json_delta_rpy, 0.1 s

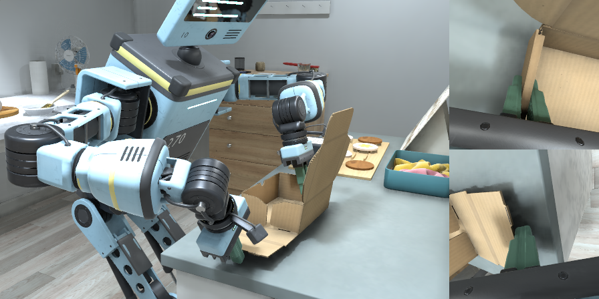R 464 -396 22, 3 53 -85, -5 -85 -53, 0. L 491 -25 39, 29 -9 -95, -6 -100 8, 9. Base. Camera 780 -1100 447, -42 87 -27, 90 44 1

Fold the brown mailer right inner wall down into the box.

{"left": {"position": {"x": 0.0, "y": -1.0, "z": 0.0}, "rotation": {"roll": 0.8, "pitch": 0.3, "yaw": 0.0}, "grip": 0.00}}
